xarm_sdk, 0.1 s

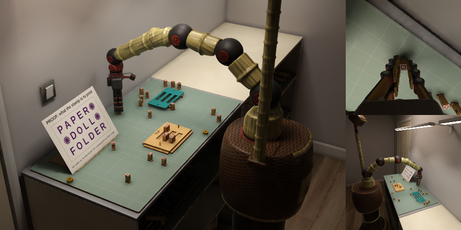R 808 -44 959, -1 0 -100, 58 -81 0, 15. Base. Camera -510 1759 2228, 42 -75 -51, -87 -49 0
arm.set_servo_cartesian([808.2, -44.0, 959.4, -179.8, 0.3, 35.8])
arm.set_gripper_position(99)
base.move(0.0, 0.0, 0.0)

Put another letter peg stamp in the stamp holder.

arm.set_servo_cartesian([808.8, -44.0, 961.5, -179.8, 0.3, 35.8])
arm.set_gripper_position(61)
base.move(0.2, 0.1, 0.0)
